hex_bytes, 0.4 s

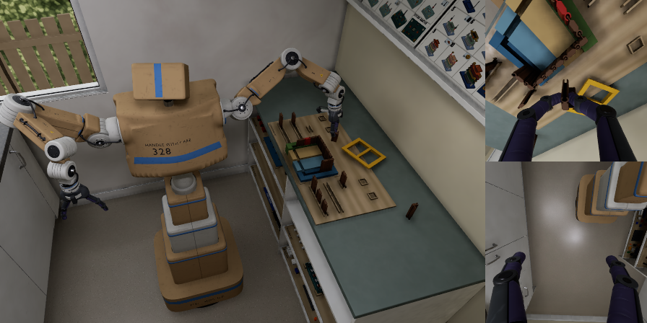R -595 1121 808, 0 100 0, 96 0 27, 126, tips 0 -74 146, 0 74 147. L 440 1203 1332, 16 98 -7, 41 0 91, 3, tips 0 9 145, 0 -11 146. Base. Camera 1390, 0 72 69, 100 1 0

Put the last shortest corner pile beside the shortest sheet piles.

8057FD80080080080000080080080080080080090D8227DD8A480DB4EFFF800800800800800800800800800
